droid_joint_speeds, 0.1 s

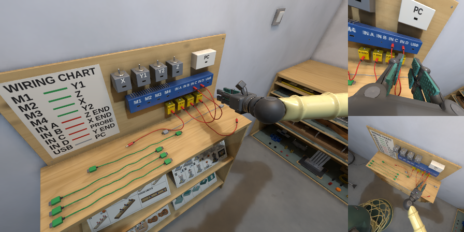R joints 141 85 31 141 11 64 90, 657 -421 1012, 93 -19 -30, -20 -98 1, 24. Torso joints 580. Camera 277 96 1387, 64 -42 -64, -55 -84 1

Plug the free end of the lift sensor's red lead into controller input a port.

[-0.15, 0.21, -0.15, 0.04, -0.32, 0.45, 0.19, 0.79, 0.001]
